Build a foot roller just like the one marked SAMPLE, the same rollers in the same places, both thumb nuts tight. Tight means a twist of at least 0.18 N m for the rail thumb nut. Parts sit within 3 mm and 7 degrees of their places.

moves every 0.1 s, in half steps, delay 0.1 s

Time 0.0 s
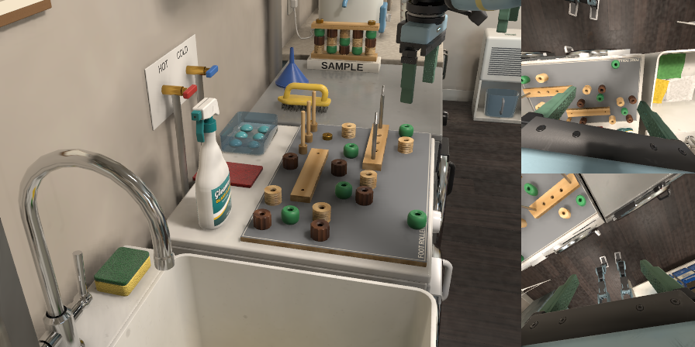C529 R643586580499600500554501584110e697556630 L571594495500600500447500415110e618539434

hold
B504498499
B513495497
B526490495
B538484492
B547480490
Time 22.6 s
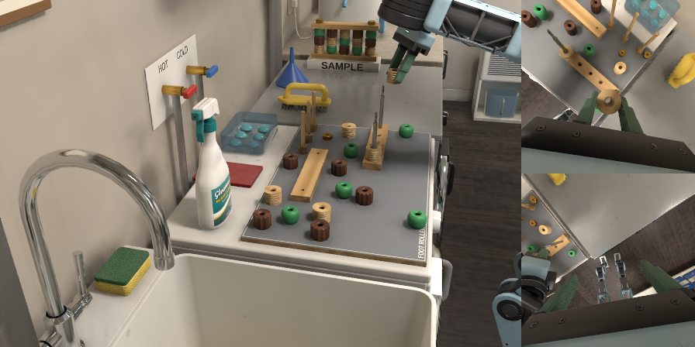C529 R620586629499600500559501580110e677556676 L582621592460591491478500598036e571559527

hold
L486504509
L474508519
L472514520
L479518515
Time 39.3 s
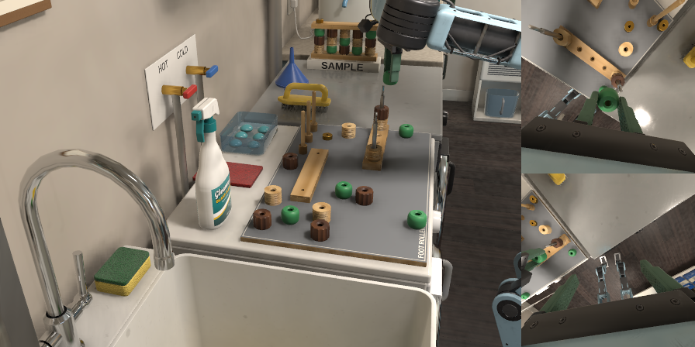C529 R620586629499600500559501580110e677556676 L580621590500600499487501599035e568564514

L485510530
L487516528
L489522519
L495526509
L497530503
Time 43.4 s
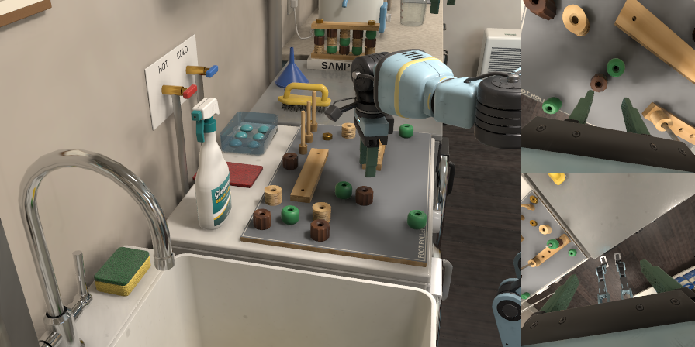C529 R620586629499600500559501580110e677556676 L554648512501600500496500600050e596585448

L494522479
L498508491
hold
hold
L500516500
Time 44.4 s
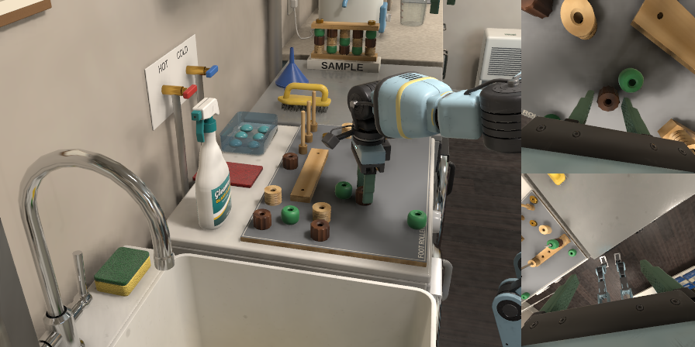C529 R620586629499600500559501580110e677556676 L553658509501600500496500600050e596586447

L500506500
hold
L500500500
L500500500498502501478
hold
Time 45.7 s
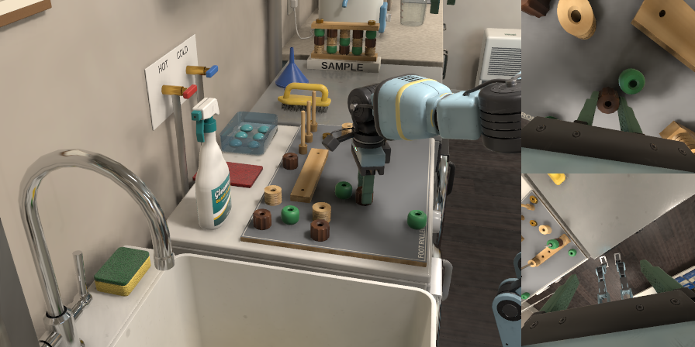C529 R620586629499600500559501580110e677556676 L553658510500600499496501600034e596586448

L511446527500490500500
L520434543499482498500
L525430557499478498500
L529432564500476500500
L530436566502474499500e464478535
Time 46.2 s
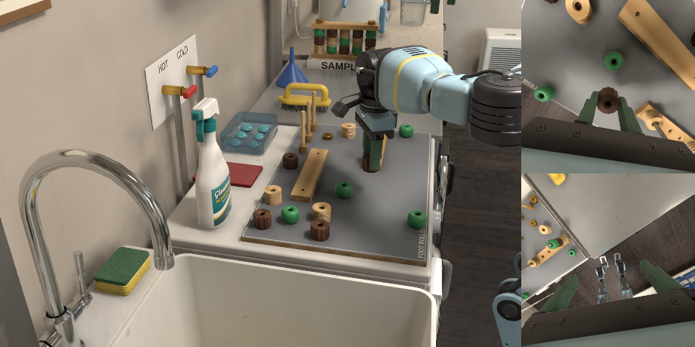C529 R620586629499600500559501580110e677556676 L559640522500600499479501598034e591584452

L530436566502474499500e460470540
L528438567500474500500
L530442566499474498500
L529448564502474499500
L526462561502476499500
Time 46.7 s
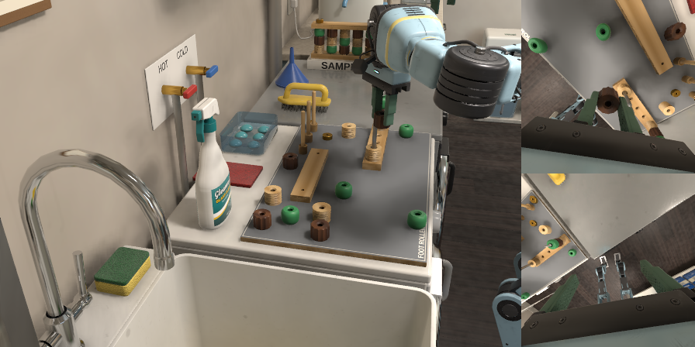C529 R620586629499600500559501580110e677555676 L567624540500600499455501589034e581575465

L519478546500482500500
L512492531500488500500
L507498515
hold
hold
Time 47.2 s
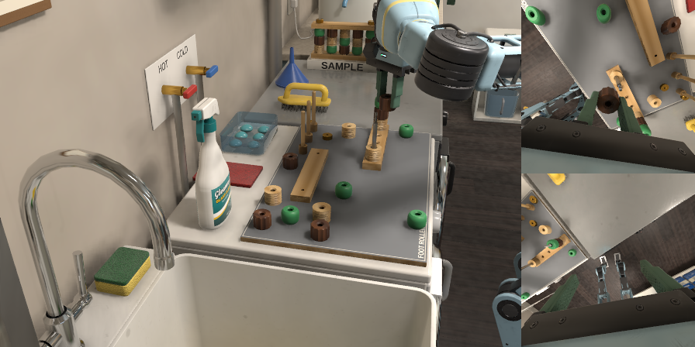C529 R620586629499600500559501580110e677555676 L570621548500600499447501585034e577573471

hold
L486504509
L473510517e489494519
L474516519e491494518
L480520514
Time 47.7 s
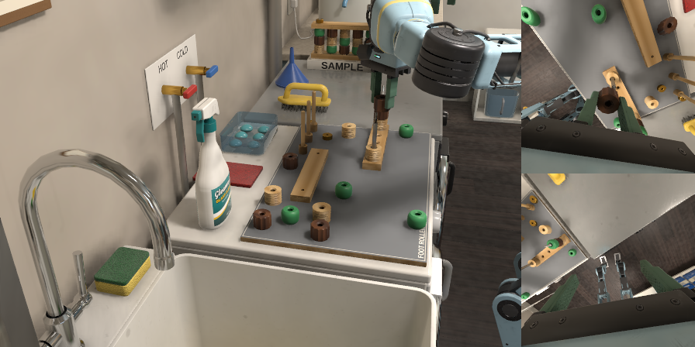C529 R620586629499600500559501580110e677555676 L566623551500600499447501585034e576572474

L489526506
L498530501
L500532500
L500536500
L500538500
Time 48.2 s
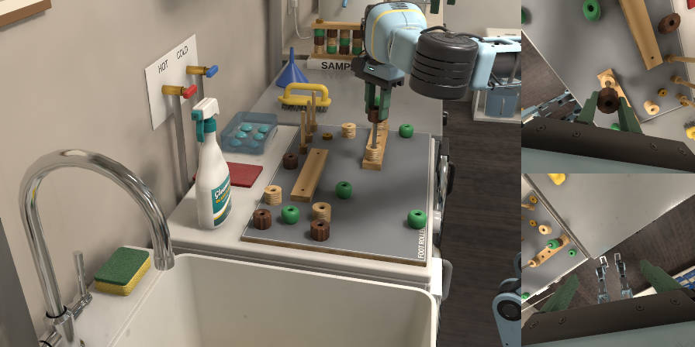C529 R620586629499600500559501580110e677555676 L565631551500600499447501585034e575575475

L500542500
L500554500
L500560500
L500548500e498508501
L500530500
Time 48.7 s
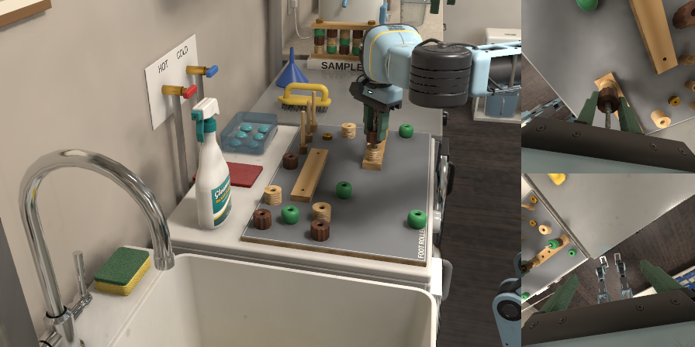C529 R620586629499600500559501580110e677555676 L565645551500600499447501585034e574579476

L500512500
hold
hold
L500500500500500500515
L500500500500500500514
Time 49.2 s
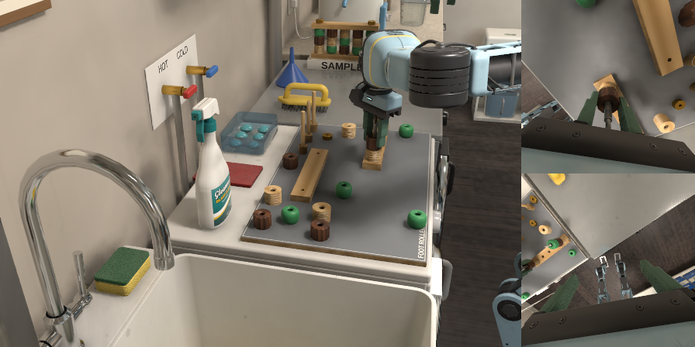C529 R620586629499600500559501580110e677555676 L565647551500600499447500585043e574579476

hold
hold
L500496500
L500482500
L501460502
L504434502
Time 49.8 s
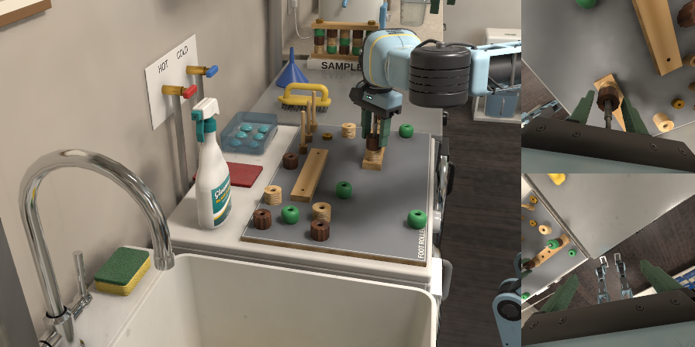C529 R620586629499600500559501580110e677555676 L565644551500600500447500585048e575578475

L511414504
L523412510
L535426515500502500500e496466514
L553462524500506500500
L569496534499508498500
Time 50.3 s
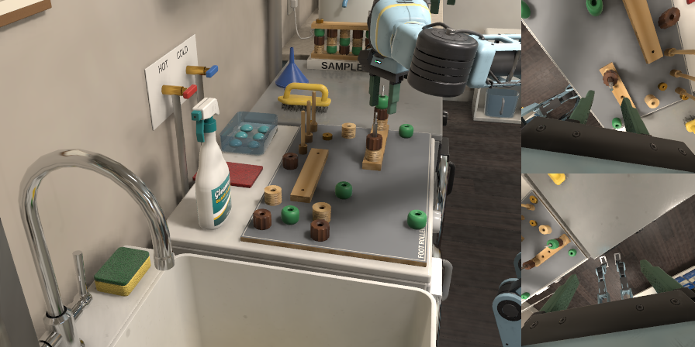C529 R620586629499600500559501580110e677556676 L571623554499600500448500585048e574571478

L572526545499508498500
L567548554500508500500
L555558561500508500500e476502576
L545562569502508499500
L532562574502508499500
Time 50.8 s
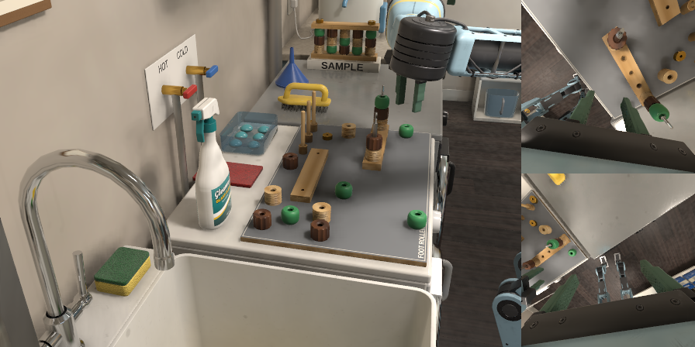C529 R620586629499600500559501580110e677555676 L589633568499600499455500589048e568571497

L522560578500508500500
L513554577500508500500
L508548568502506499500
L505536550502504499500
L501522533501504502500e501506533
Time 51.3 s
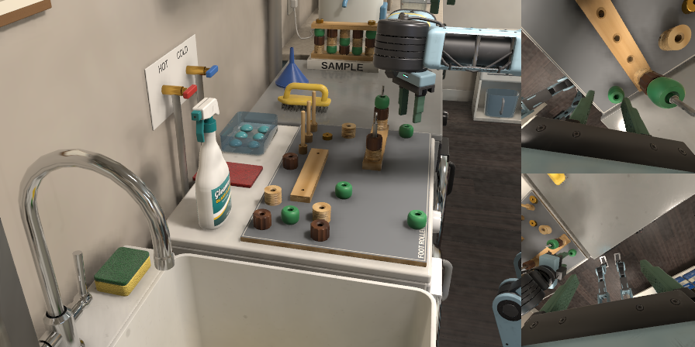C529 R620586629499600500559501580110e677555676 L594649588500600499461501592048e567579519

L499510514501502502500e501498517
L498502504
hold
hold
L500516500
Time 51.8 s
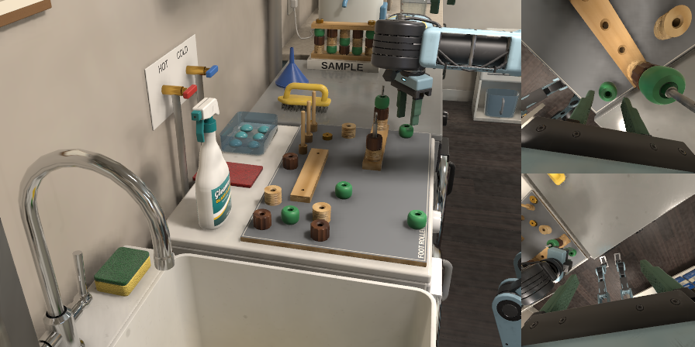C529 R620586629499600500559501580110e677556676 L594650591500600499462500592048e567578521

L500532500
L500536500
L500528500
L500520500
L500512500
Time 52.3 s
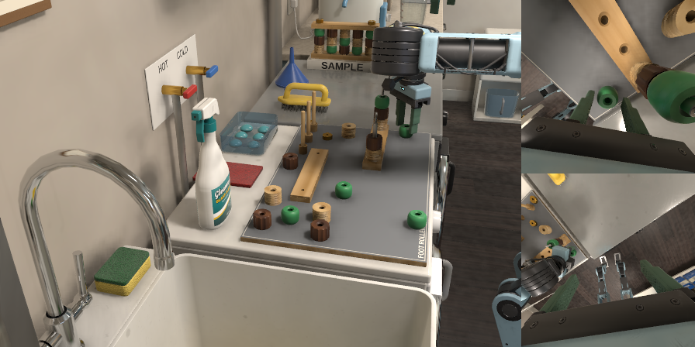C529 R620586629499600500559501580110e676556676 L594658591500600499462500592048e567583522

hold
hold
L500500500500500500480
hold
hold
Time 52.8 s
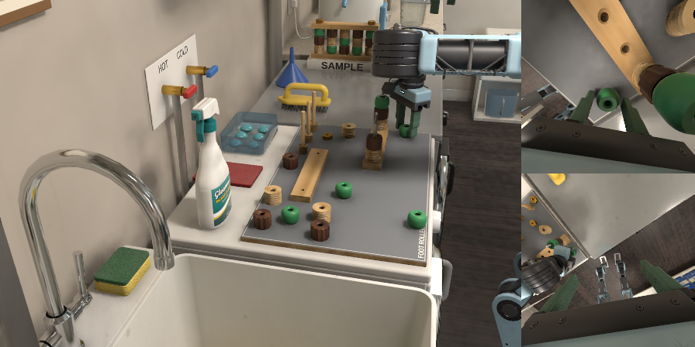C529 R620586629499600500559501580110e677556676 L594659591500600500462500592037e567583522

hold
hold
hold
L499480498500500500490
L497456497
L495430494e501458486
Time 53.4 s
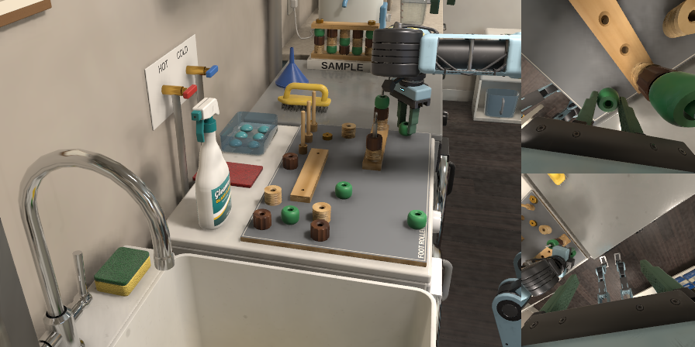C529 R620586629499600500559501580110e676556676 L593654591500600500462500592036e566581521

L490410485
L479408471
L468420454
L457434440
L448448429e511478414
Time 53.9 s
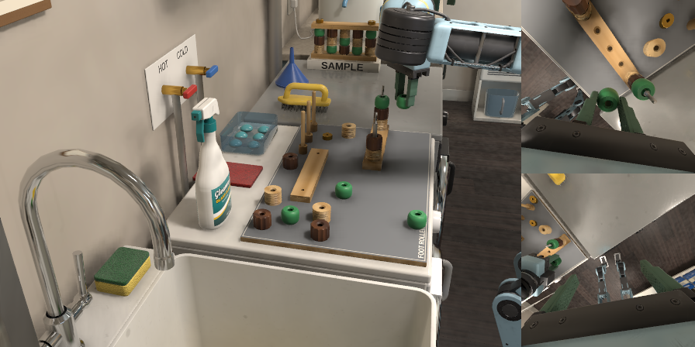C529 R620586629499600500559501580110e677556676 L586632581500600500462500592036e567571506

L444460424
L443466423
L444472424
L449476431
L463482448
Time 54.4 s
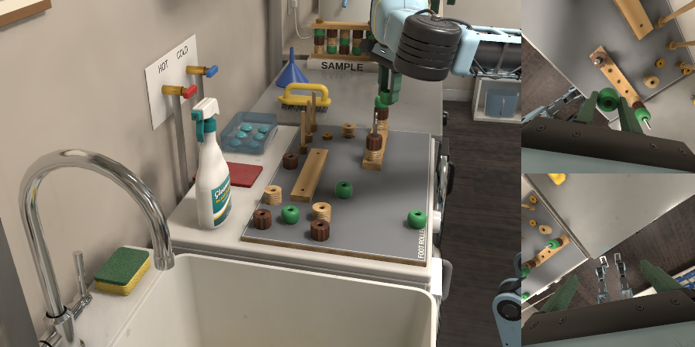C529 R620586629499600500559501580110e677556676 L571622560500600500462500592036e572571483

L478488469
L489494486
hold
hold
hold
L493506488
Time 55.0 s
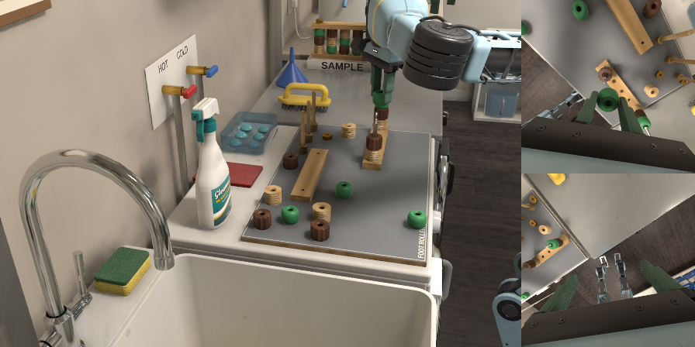C529 R620586629499600500559501580110e677556676 L568621556500600499462501592036e574571479

L484512477
L484518477
L490522485e506504485
L497528493
L500532500
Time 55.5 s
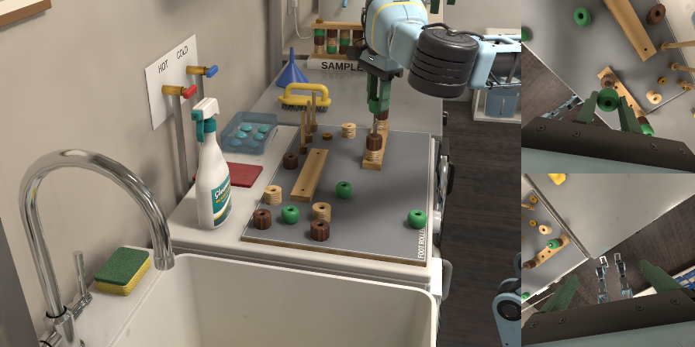C529 R620586629499600500559501580110e677555676 L565625551500600499462501592036e575573475

L500534500
L500532500
L500534500
L500538500
L500534500
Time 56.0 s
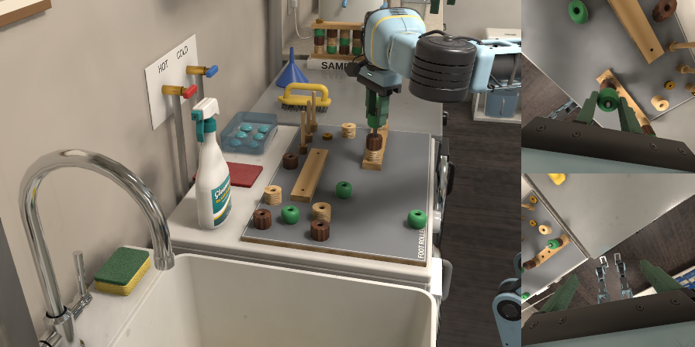C529 R620586629499600500559501580110e677556676 L565634551500600499462501592036e575576475

L500524500
L500512500
hold
hold
L500502500500500500514
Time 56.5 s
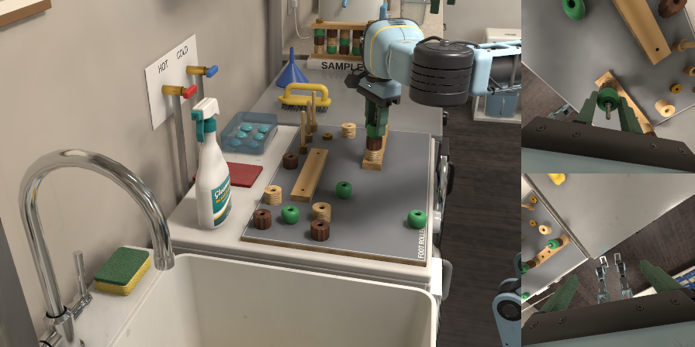C529 R620586629499600500559501580110e677556676 L565639551500600499462501592036e575578475

hold
hold
hold
L500496500
L500480500
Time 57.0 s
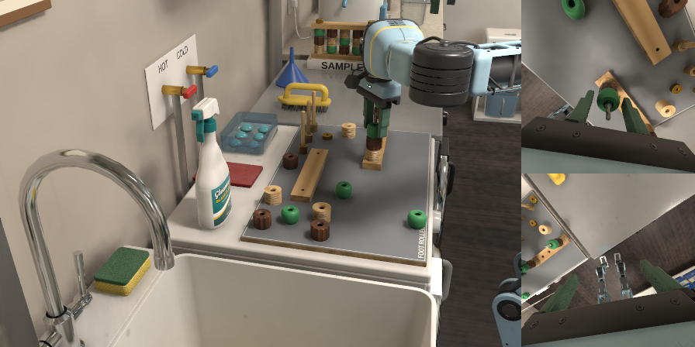C529 R620586629499600500559501580110e677556676 L565640551500600499462501592050e575578475

L498460501
L493442503500498500500e501474502
L483430508500496500500
L461444519500488500500
L439468529500482500475
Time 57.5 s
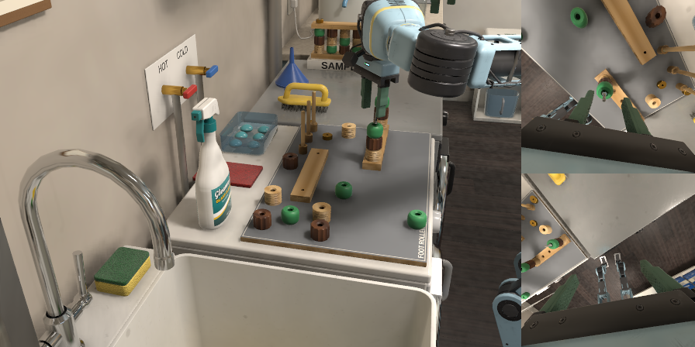C529 R620586629499600500559501580110e677555676 L560625553500600500457500591050e574573478

L421490536500476500500
L412506540500472500500e479490560
L409516543500472500500
L409520543500472503500
L418522538500476503500
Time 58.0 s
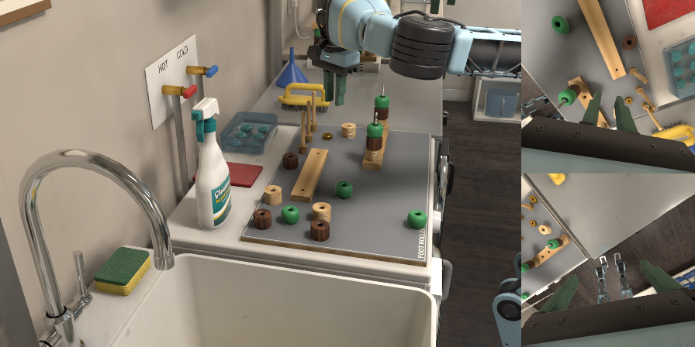C529 R620586629499600500559501580110e677556676 L539625563501600499438501579025e570571491

L427520533501478502500
L443514525501482502500
L464510516500488503500
L483506508
L494502502
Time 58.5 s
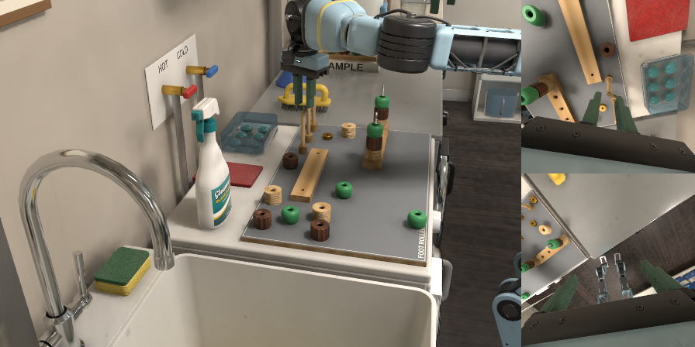C529 R620586629499600500559501580110e677555676 L524629571500600499426500568025e567574507

L499500498500500500500
L500500500
hold
L500504500
L502520499
L502538499e501510494
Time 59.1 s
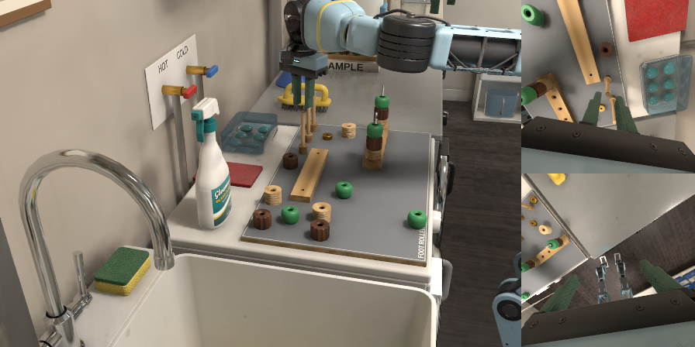C529 R620586629499600500559501580110e677555676 L524630571500600499426500568025e567575507

L500544500e498510501
L500536500
L500524500
L500514500
hold
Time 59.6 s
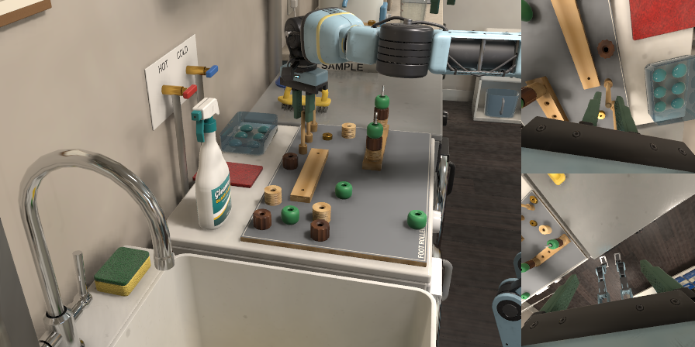C529 R620586629499600500559501580110e677556676 L524639571500600499426501568025e566577507

hold
L500500500500500500481
hold
hold
hold
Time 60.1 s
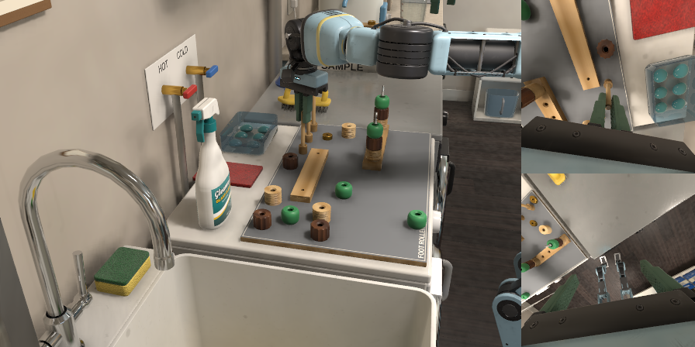C529 R620586629499600500559501580110e677556676 L524640571500600499426500568009e566577507

hold
L500500500500500500496
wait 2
L500482500
L503460500
L514444504
L528442509500502500500
